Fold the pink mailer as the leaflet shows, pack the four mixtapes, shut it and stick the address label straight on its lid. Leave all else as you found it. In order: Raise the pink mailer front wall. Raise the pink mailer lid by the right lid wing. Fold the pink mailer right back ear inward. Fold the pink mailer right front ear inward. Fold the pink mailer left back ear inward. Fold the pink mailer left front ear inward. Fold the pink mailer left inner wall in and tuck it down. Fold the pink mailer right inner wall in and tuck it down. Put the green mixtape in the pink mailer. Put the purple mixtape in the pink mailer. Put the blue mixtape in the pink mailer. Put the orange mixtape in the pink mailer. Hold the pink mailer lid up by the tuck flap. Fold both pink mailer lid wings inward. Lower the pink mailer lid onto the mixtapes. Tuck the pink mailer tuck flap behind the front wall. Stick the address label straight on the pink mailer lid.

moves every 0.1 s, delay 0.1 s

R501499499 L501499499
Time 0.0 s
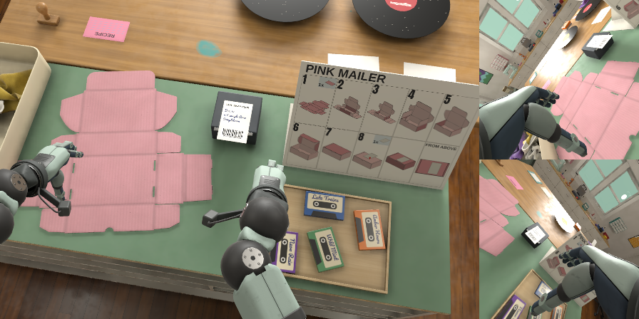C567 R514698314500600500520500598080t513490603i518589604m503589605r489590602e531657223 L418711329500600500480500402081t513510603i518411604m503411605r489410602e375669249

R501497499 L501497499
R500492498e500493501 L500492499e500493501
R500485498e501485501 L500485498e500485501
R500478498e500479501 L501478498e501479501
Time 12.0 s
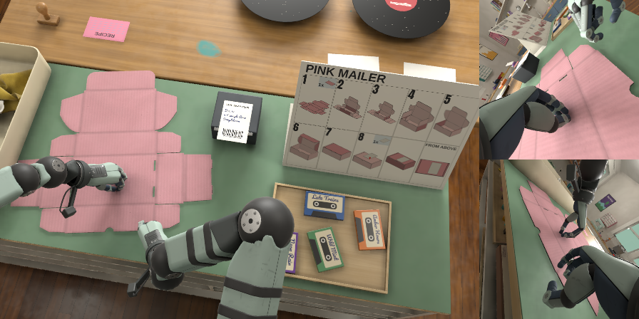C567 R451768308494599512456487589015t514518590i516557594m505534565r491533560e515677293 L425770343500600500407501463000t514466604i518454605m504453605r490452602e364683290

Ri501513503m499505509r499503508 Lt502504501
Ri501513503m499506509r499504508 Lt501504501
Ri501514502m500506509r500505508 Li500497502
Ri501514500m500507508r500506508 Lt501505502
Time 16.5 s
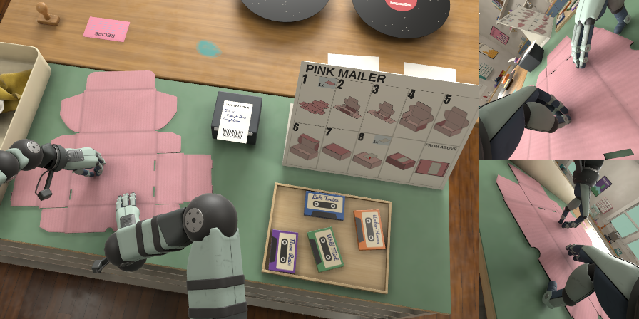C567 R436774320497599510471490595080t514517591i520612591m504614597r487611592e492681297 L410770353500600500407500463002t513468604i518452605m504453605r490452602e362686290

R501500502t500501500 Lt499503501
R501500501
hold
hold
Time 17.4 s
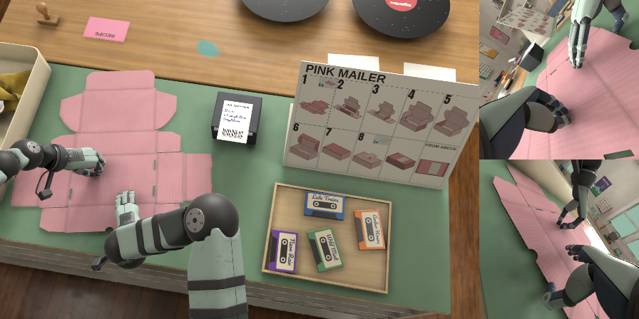C567 R436771321496599510472489595080t514517591i520612591m504614597r487611592e493679297 L410770353500600500407500463002t513468605i518453605m504453605r490452602e362685290

R501492501e502496499
R500491501e502495499
R500491502e502496499 Lt499503500e499507501
R500492503e502496499
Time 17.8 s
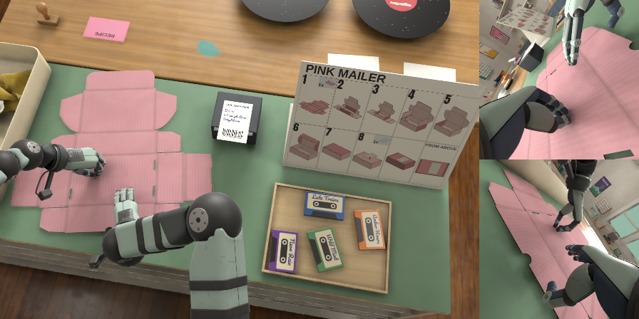C567 R436767322496599510472490595080t514517591i520612591m504614597r487611592e494677296 L410770353500600500407500463003t512468605i518453605m504453605r490452602e362686290

R501493504e503496499
R501492504e503496499
R501492504e503497499
R500492504
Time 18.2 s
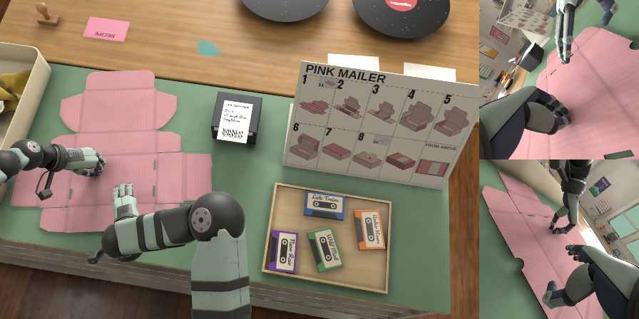C567 R436764323497599510472490595080t514517591i520612591m504614597r487611592e495675295 L410770353500600500407500463003t512469604i518453605m504453605r490452602e362686290

R500492505
R500494504
R500496503
hold
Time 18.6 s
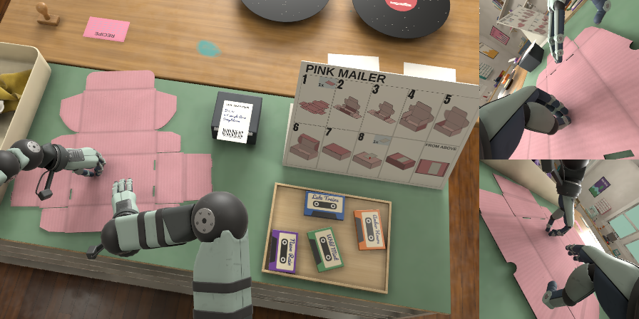C567 R436762325496599510472490595080t514517591i520612591m504614597r487611592e496673295 L410770353500600500407501463003t512469604i518453605m504453605r490452602e362686290

Lt499502501
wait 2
R501505494
R501510488 Lt499503501
R501515484
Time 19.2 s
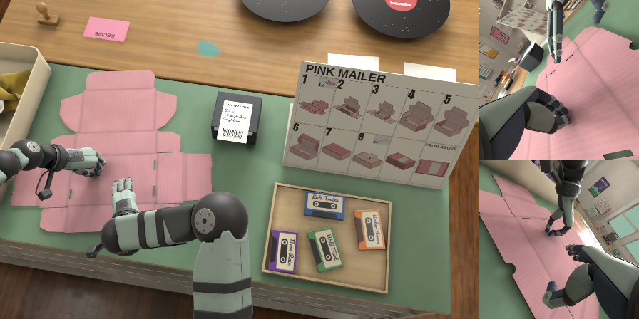C567 R436763324496599510472490595080t514517591i520612591m504614597r487611592e495674295 L410770353500600500407500463002t513468604i518453605m504453605r490452602e362686290

R500518484
R500518488
R500516493
R500511497
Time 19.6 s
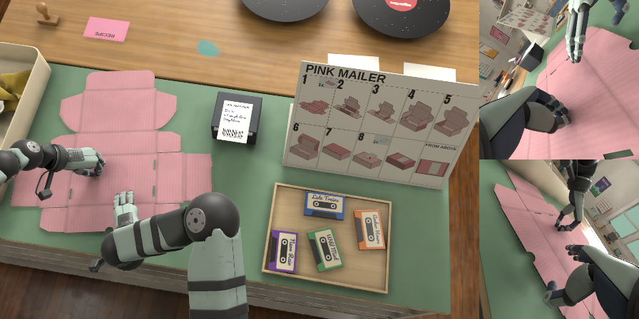C567 R436770319496599510471490595080t514517591i520612591m504614597r487611592e492679296 L410770353500600500407500463002t513468604i518453605m504453605r490452602e362686290

R501508499 Lt499504501
R501504501
hold
R500500503
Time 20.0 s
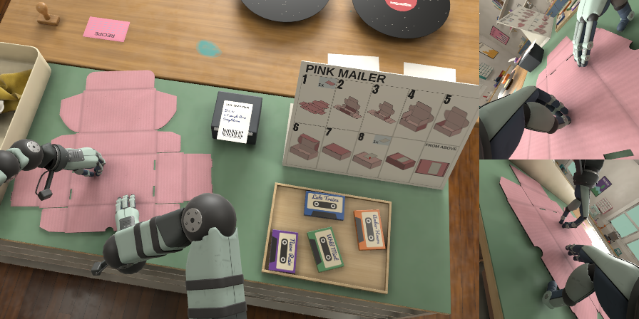C567 R436773319497599510471490595080t514517591i520612591m504614597r487611592e492681297 L410770353500600500407500463002t513468604i518453605m504453605r490452602e362686290

R500500504
R500500504
R500501503
hold
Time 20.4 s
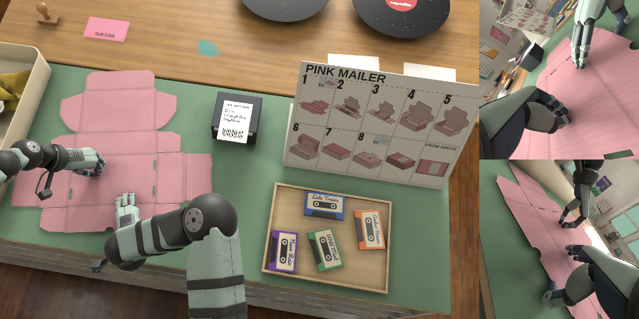C567 R436774320497599510471490595080t514517591i520612591m504614597r487611592e492681297 L410770353500600500407500463002t513468604i518453605m504453605r490452602e362686290

R501500501
hold
hold
R501498500501500500500 Lt499504501
R501497500502500500500
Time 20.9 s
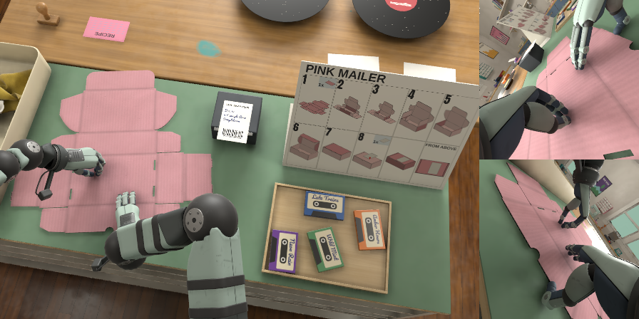C567 R436774320497599510472490595080t514516591i520612591m504614597r487611592e492681297 L410770353500600500407500463002t512468604i518453605m504453605r490452602e362686290

R501496501503500501500
R501495500 Lt499505501
R500495500502500501500
R500496500502500500500
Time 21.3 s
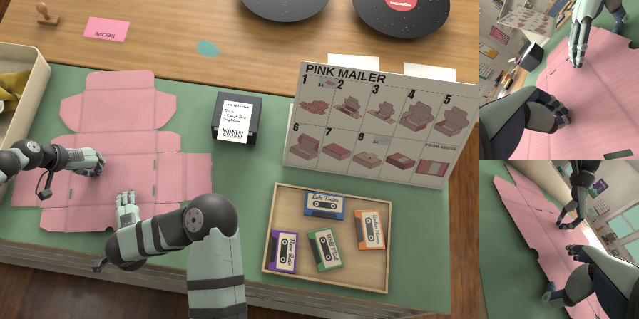C567 R436772321496599513472486595080t514516591i520612591m504614597r487611592e492680297 L410770353500600500407500463003t512468604i518453605m504453605r490452602e362686290

R500497500502500500500
Lt500504501
hold
R500499499
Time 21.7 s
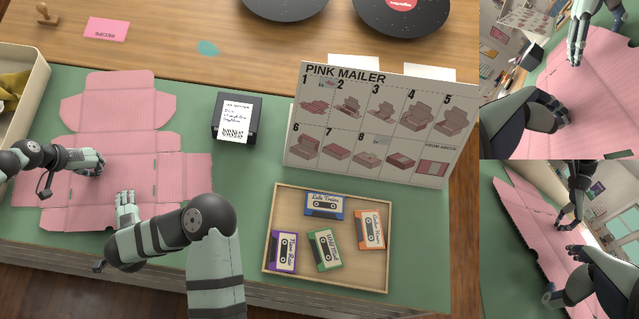C567 R436771321495599515472484595080t514516591i520612591m504614597r487611592e492680297 L410770353500600500407500463003t512468604i518453605m504453605r490452602e362686290

hold
R500497500501500501500
R500495501502500501500
R501494501502500501500 Lt500505501
R500494501502500500500
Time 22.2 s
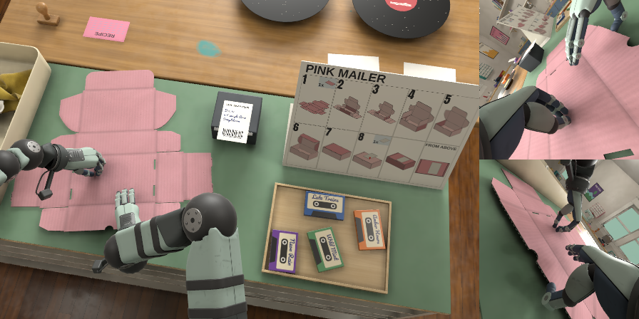C567 R436770321494598517472482594080t514515591i520612591m504614597r487611592e492679296 L410770353500600500407500463003t512468604i518453605m504453605r490452602e362686290

R500494501502500500500
R501493501502500501500e503500500
R501493501502501501500e504500500
R500494502502500501500
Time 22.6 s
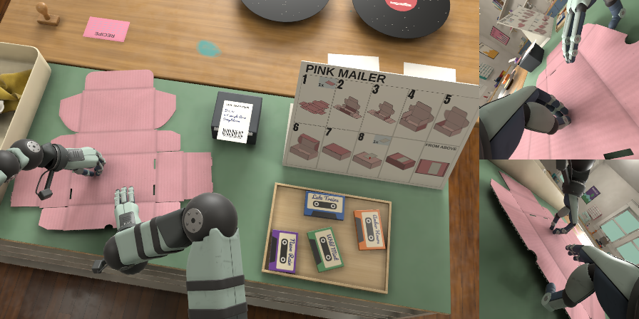C567 R436768322494598520473479594080t514514592i520612591m504614597r487611592e492679296 L410770353500600501407501463003t512468604i518453605m504453605r490452602e362686290

R500494502502500501500
R501494502502500500500 Lt500505502
R500494502502500500500
R500494502502500501500 Lt500505502
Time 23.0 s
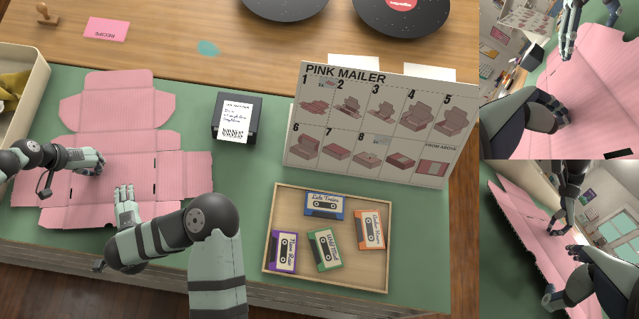C567 R436766323493597523472476593080t513513592i520612591m504614597r487611592e492678296 L410769353500600501407501463002t512468605i518453605m504453605r490452602e362686290

hold
hold
hold
R501496502 L499508497
R501495504 L499509497
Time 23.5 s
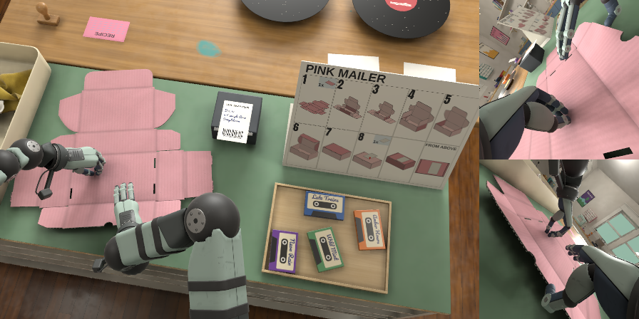C567 R436765323492597524473474593080t513513592i520612591m504614597r487611592e493677296 L410769353500600501407501463002t512467605i518453605m504453605r490452602e362686290

R501494505500499500500 Lt501507501
R500493506 L499509498
R500492507
R499491507500500500500
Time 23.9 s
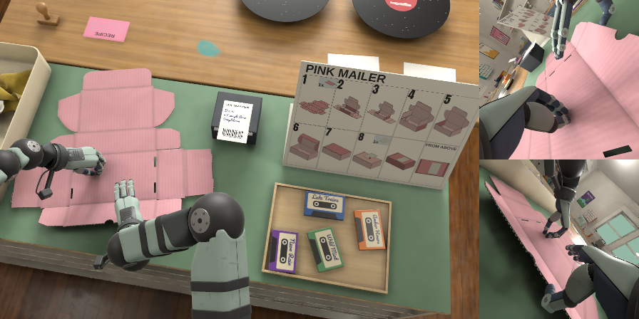C567 R437763325492597524472474592080t513513592i520612591m504614597r487611592e495675296 L411770354500600501407501463002t513467604i518453605m504453605r490452602e362686290

R499492507
R499493506
R499493507 Lt501508502
R499493508
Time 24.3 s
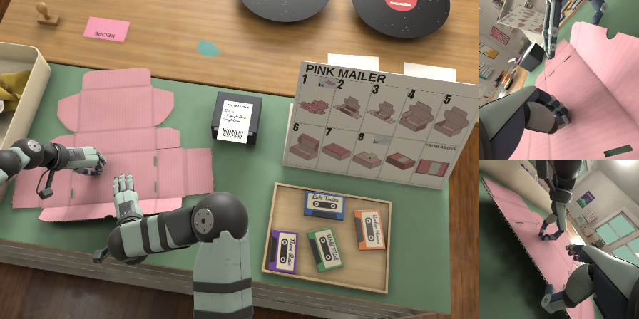C567 R437760328492597525472474592080t513513592i520612591m504614597r487611592e497673295 L411770354500600501407501463002t513468604i518453605m504453605r490452602e362687290

R499494509
R499495509
R499497508
R500497509
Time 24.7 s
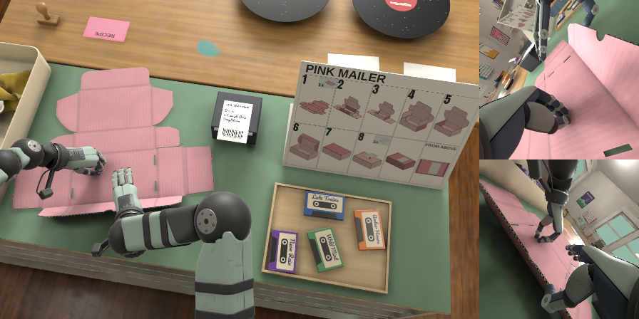C567 R436758331492597525472474592080t513513592i520612591m504614597r487611592e498672295 L411770354500600501407501463002t512468604i518453605m504453605r490452602e362687290

R500498510
R499498510
R499499510 Lt503507502
R499501510
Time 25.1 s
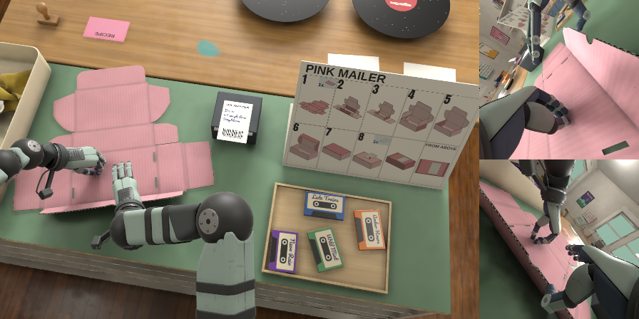C567 R436757335492597524472474592080t513513591i520612591m504614597r487611592e498672295 L410770354500600501407501463003t511468604i518453605m504453605r490452602e362687290

R499504510
R499506510 Lt504507502
R499506510
R499505509
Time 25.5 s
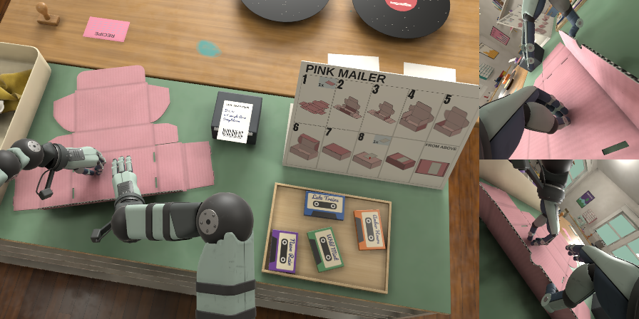C567 R435758339492597524472474592080t514514591i520612591m504614597r487611592e498673295 L410770354500600501407501463003t511468605i518453605m504453605r490452602e362687290

R500505508 Lt504507501
R501505507
R502504506 Lt505506501
R502504505 Lt505506502
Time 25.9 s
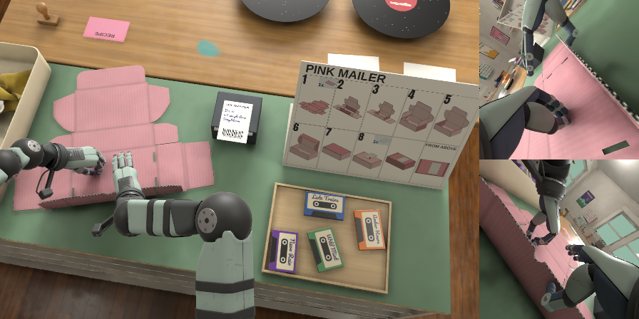C567 R435760342492597525472474592080t514514591i520612591m504614597r487611592e498675295 L410770354500600501407501463003t512469604i518453605m504453605r490452602e362687290

hold
hold
L499507496
Lt505506502
hold
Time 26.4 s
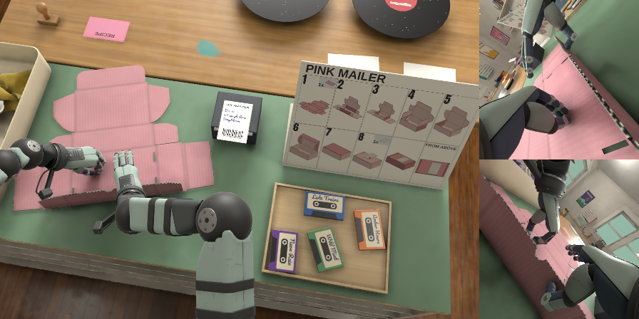C567 R435760343492597525472474592080t515514591i520612591m504614597r487611592e498675295 L410770354500600501407501463002t512468604i518453605m504453605r490452602e362687290

R500501502500502500500
R500499504500503500500
R499498505500505500500
R498497506500506500500 Lt505506501
R497498506500506500500
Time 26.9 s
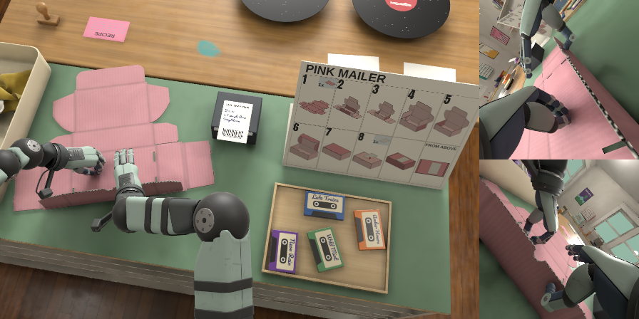C567 R435760344493597525477474594080t514513591i520612591m504614597r487611592e495676296 L410770354500600501407501463002t512468605i518453605m504453605r490452602e362686290

R496498507500506500500
R496499507500505500500e491508502
R495500506500505500500
R496501505500504500500
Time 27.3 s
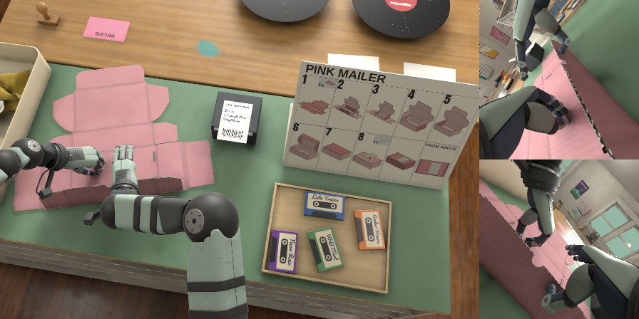C567 R434759347495597525484474595080t513513591i520612591m504614597r487611592e491678296 L410770354500600501407501463003t513468604i518453605m504453605r490452602e362686290

R496500503500503500500 Lt505505502
R498501502
hold
R500501500
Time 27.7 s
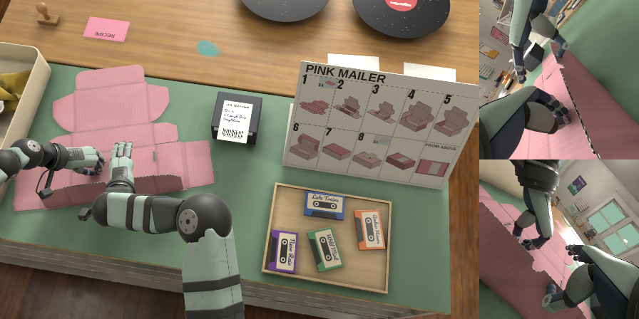C567 R432759348496597525487474596080t513513591i520612591m504614597r487611592e489678296 L410770354500600501407501463002t513468604i518453605m504453605r490452602e362686290

hold
R500501499
R501501496
R502501491500499500500
R503501485500498500500 Lt505506501
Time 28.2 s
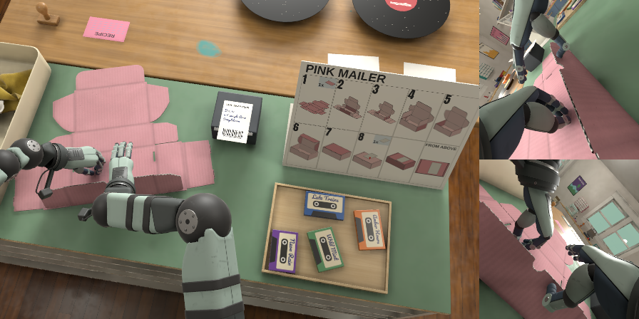C567 R433759347496597526487474596080t513515591i520612591m504614597r487611592e490678296 L410770354500600501407501463002t513468604i518453605m504453605r490452602e362686290

R504501482
R504500481500498500500
R504500481 Lt505506502
R503500484500498500500
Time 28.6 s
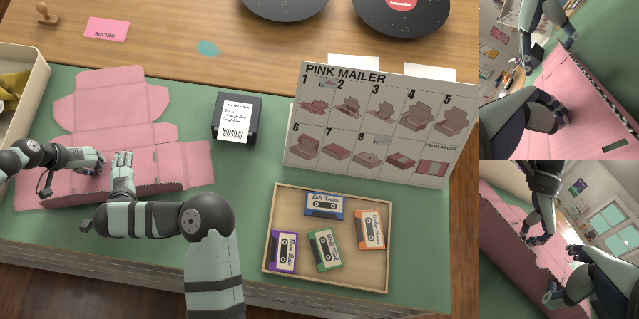C567 R434759340495597526484474595080t514516591i520612591m504614597r487611592e491676296 L410770354500600501407501463002t513468604i518453605m504453605r490452602e362686290

R502500488
hold
hold
R500499499
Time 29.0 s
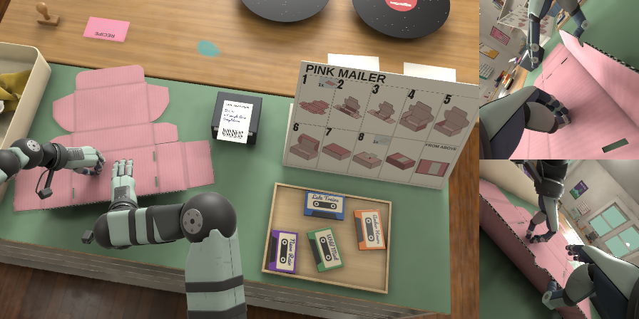C567 R434759336495597526483474595080t514517591i520612591m504614597r487611592e491676295 L410770354500600501407501463002t513468604i518453605m504453605r490452602e362686290

hold
R500500498
R501502497
R502503494
R503504491500499500500
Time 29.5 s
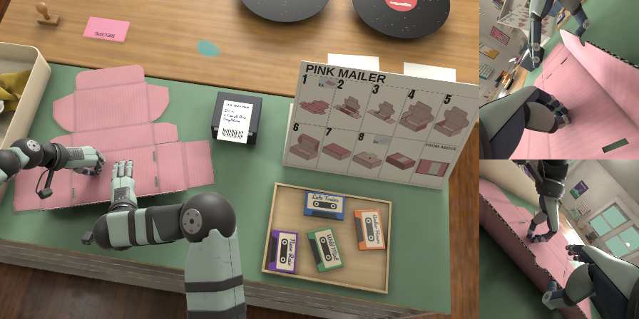C567 R435760335495597526483474595080t514517591i520612591m504614597r487611592e491676295 L410770354500600501407501463002t513468604i518453605m504453605r490452602e362686290

R503506489500498499500
R503508490
R502509491500499500500
R501509493
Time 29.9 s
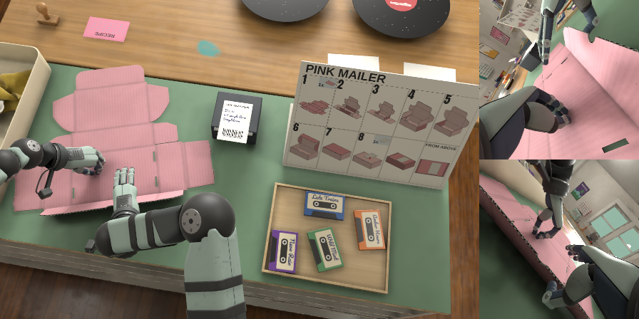C567 R436763331495597526481474595080t514517591i520612591m504614597r487611592e491677296 L410770354500600501407501463002t513468604i518453605m504453605r490452602e362686290

R500507495500499500500 Lt504507501
R500503497
hold
hold
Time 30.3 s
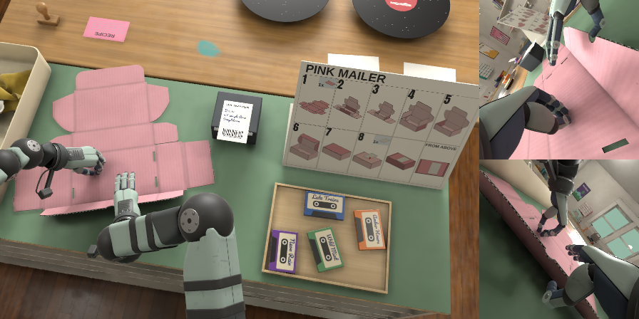C567 R436765330495597525480474595080t514517591i520612591m504614597r487611592e490678296 L410770354500600501407501463003t513469604i517454605m504453605r490452602e362686290

Lt504506502
L499506496
R500498501 L499506500t504505502
R500495503500502500500 L498504504
R500493506500503500500 L497503509t502505502
R499493508500504500500e500501500 L497502513500499500500
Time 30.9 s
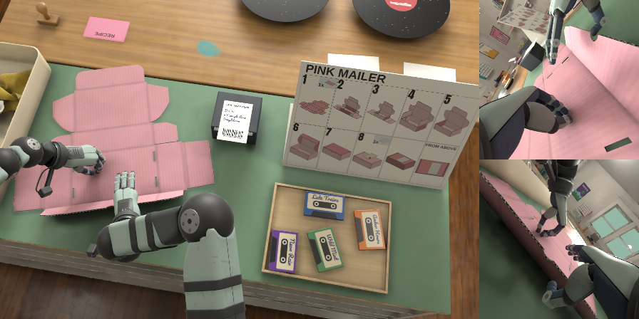C567 R436763331495597525482474595080t514517591i520612591m504614597r487611592e490677296 L410770356500600500407500463003t518469605i518453605m504453605r490452602e364688291

R498493509500504500500 L498502511t496504501
R497494510500503500500 L499502507500499500500t495502500
R497493511 L500504503t494501500
R498494512 L500505501t493500500
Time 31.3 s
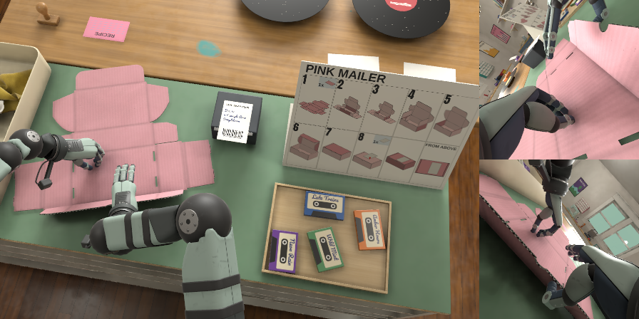C567 R434761335496597526486474596080t514517591i520612591m504614597r487611592e489677296 L409770360500600500408500462006t517472606i518453605m504453605r490452602e366690292

R499495513 L500506499t493499499
R499497514 Lt493498499
R499499515
R498500514 L500506500t495499500
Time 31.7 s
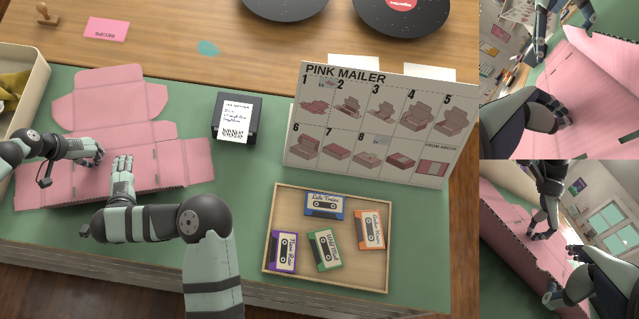C567 R434759341497597526486474596080t513516591i520612591m504614597r487611592e490677296 L409770360500600500408500462004t512470605i518453605m504453605r490452602e367690292

R498501513 Lt497499500
R498503513
R498505514 Lt500501500
R498506514
